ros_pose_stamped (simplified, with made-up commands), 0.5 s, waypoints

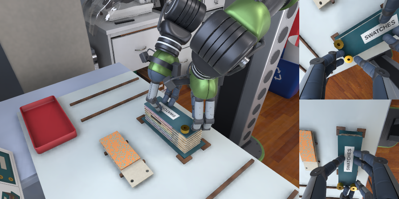R 462 117 95, 0 0 -100, -98 -18 0, 20, tips 0 -18 146, 12 19 146, -12 18 147. L 438 219 96, -1 0 -100, -57 -82 0, 23, tips 0 21 145, 12 -20 146, -12 -20 147. Base. Camera 749 465 446, -46 -66 -60, -81 59 -3
right_pose: {position: {x: 0.4616, y: 0.1165, z: 0.0950}, orientation: {x: -0.769, y: 0.640, z: 0.000, w: 0.001}}
right_gripper: {position: 0.0197}
right_thumb: {thumb_x: 0.0000, thumb_y: -0.0185, thumb_z: 0.1455}
right_index: {index_x: 0.0115, index_y: 0.0185, index_z: 0.1465}
right_middle: {middle_x: -0.0115, middle_y: 0.0182, middle_z: 0.1466}
left_pose: {position: {x: 0.4380, y: 0.2195, z: 0.0964}, orientation: {x: 0.954, y: -0.299, z: -0.002, w: 0.001}}
left_gripper: {position: 0.0231}
left_thumb: {thumb_x: 0.0000, thumb_y: 0.0206, thumb_z: 0.1452}
left_index: {index_x: 0.0115, index_y: -0.0196, index_z: 0.1465}
left_middle: {middle_x: -0.0115, middle_y: -0.0196, middle_z: 0.1466}
base: {forward: 0.0000, left: 0.0000, turn_left: 0.000}

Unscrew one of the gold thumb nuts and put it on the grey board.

right_pose: {position: {x: 0.4606, y: 0.1155, z: 0.0905}, orientation: {x: -0.769, y: 0.640, z: 0.000, w: 0.000}}
right_gripper: {position: 0.0198}
right_thumb: {thumb_x: 0.0000, thumb_y: -0.0186, thumb_z: 0.1459}
right_index: {index_x: 0.0115, index_y: 0.0193, index_z: 0.1467}
right_middle: {middle_x: -0.0115, middle_y: 0.0175, middle_z: 0.1467}
left_pose: {position: {x: 0.4389, y: 0.2199, z: 0.0958}, orientation: {x: 0.955, y: -0.298, z: -0.002, w: 0.002}}
left_gripper: {position: 0.0131}
left_thumb: {thumb_x: 0.0000, thumb_y: 0.0166, thumb_z: 0.1452}
left_index: {index_x: 0.0115, index_y: -0.0146, index_z: 0.1465}
left_middle: {middle_x: -0.0115, middle_y: -0.0146, middle_z: 0.1466}
base: {forward: 0.0001, left: -0.0001, turn_left: 0.000}
